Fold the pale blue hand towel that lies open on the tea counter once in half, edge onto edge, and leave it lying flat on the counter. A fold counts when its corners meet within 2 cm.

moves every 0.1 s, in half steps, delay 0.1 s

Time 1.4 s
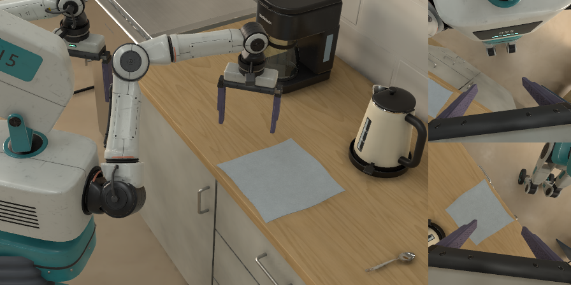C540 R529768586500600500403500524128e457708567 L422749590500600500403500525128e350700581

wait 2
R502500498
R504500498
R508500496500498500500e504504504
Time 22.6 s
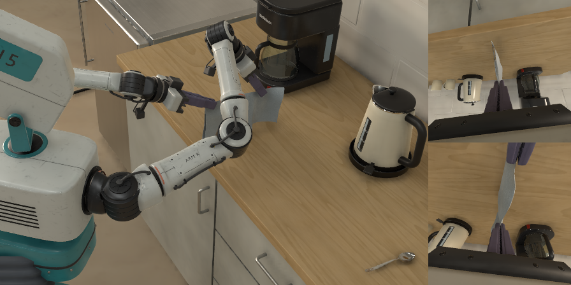C540 R543779640550584521457503590002e519756559 L507778623580548535456508590003e379750610

hold
hold
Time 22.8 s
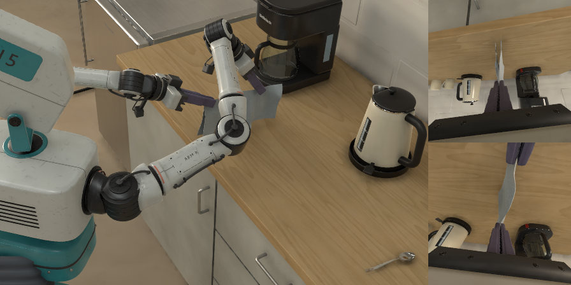C540 R543778641550584521457503590002e518756560 L507778624580548535456508590003e378750610

hold
hold
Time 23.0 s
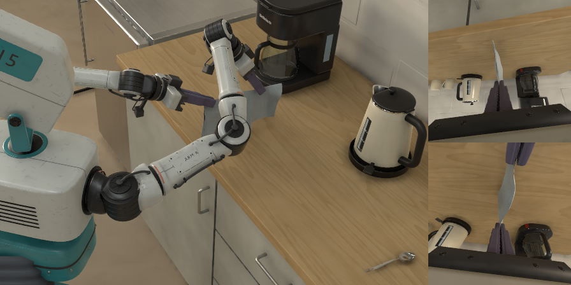C540 R543778641550584521457503590002e518756560 L507778624580548535456508590003e378750610

hold
hold
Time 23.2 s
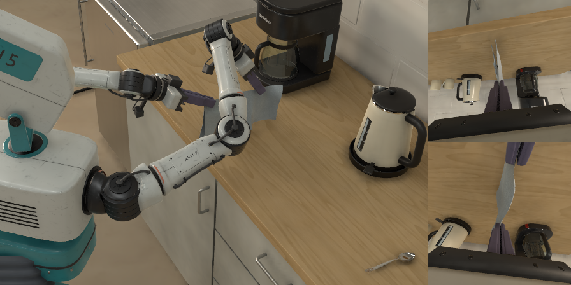C540 R543779641550584521457503590002e518756560 L507778624580548535456508590003e378750610

hold
hold
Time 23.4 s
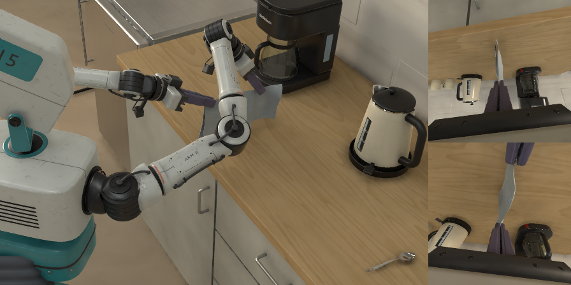C540 R543779641550584521457503590002e518756560 L507778624580548535456507590003e378750610

hold
hold
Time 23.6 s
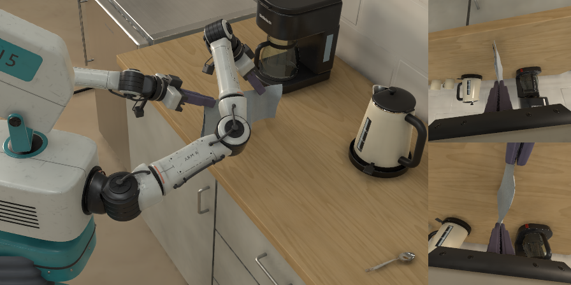C540 R543779641550584521457503590002e518756560 L507778624580548535456507590003e378750610

hold
hold
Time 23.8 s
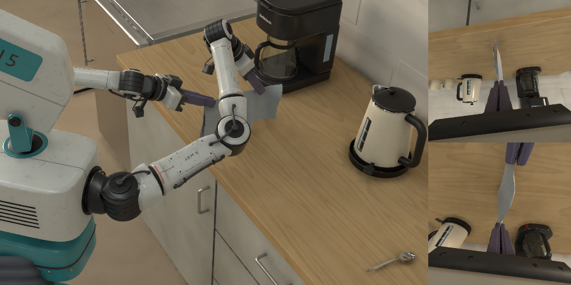C540 R543779641550584521457503590002e518756560 L507778624580548535456508590003e378750610

hold
hold
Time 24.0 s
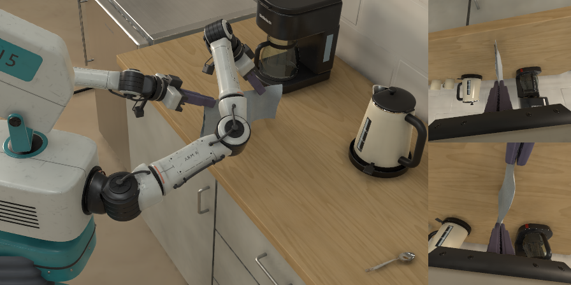C540 R543779641550584521457503590002e518756560 L507778624580548535456508590003e378750610

hold
hold
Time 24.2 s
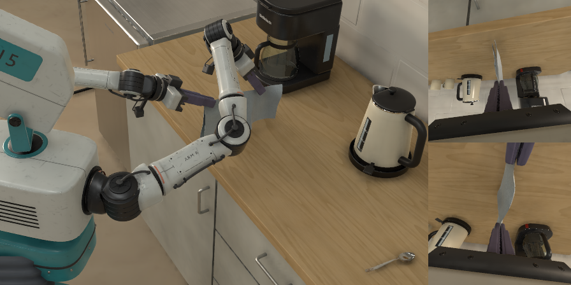C540 R543779641550584521457503590002e518756560 L507778624580548535456508590003e378750610

hold
hold
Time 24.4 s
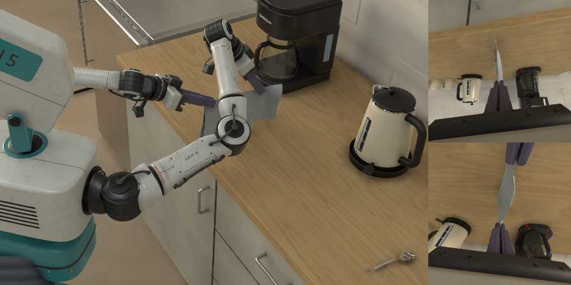C540 R543779641550584521457503590002e518756560 L507778624580548535456508590003e378750610

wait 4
R495506510500498500500 L492506508500500498500
R487514523 L485512519500500496500
